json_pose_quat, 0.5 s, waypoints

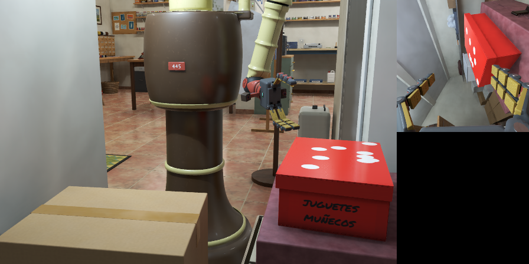R 330 400 772, 85 52 -13, -16 2 -99, 122. Camera 1444 449 943, -93 -28 -22, -28 96 -1
{"arm": {"position": [0.330, 0.400, 0.772], "rotation": [0.590, -0.636, 0.400, -0.295], "gripper": 0.122}}

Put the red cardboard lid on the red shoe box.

{"arm": {"position": [0.329, 0.400, 0.821], "rotation": [0.589, -0.637, 0.400, -0.297], "gripper": 0.131}}
